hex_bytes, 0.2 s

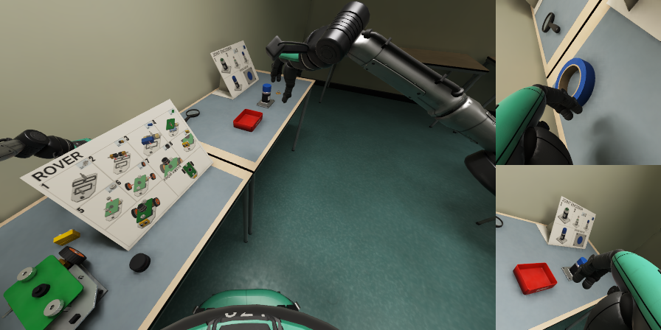R 95 197 490, -8 94 34, -24 -35 91, 66, tips 15 6 124, 24 87 126, 6 87 125, -10 40 66, -21 39 59. L -571 474 452, -26 96 14, -47 0 -88, 78, tips 15 0 124, 24 -94 125, 6 -94 125, -10 -40 66, -22 -39 60. Base. Head -2 42. Camera 1343, 0 73 68, 100 0 0

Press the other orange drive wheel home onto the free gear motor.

8008008008008008004F38008008008008008008008008008008008008008008007FA83881980080080031B7FD7E3806800800800800800800800800800800800800800800800800800
